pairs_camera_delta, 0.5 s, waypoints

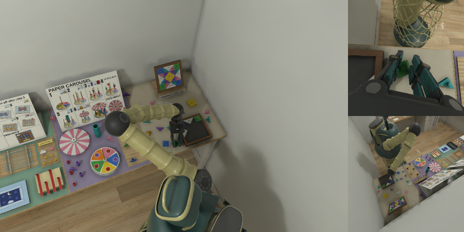R 15 167 1791, 0 87 49, -98 10 -17, 25. Base. Camera 2452, 10 -51 -85

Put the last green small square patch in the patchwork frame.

position x=+0 y=-2 z=-2 grip=-25 | base forward=+0 left=+0 turn_left=+0.0
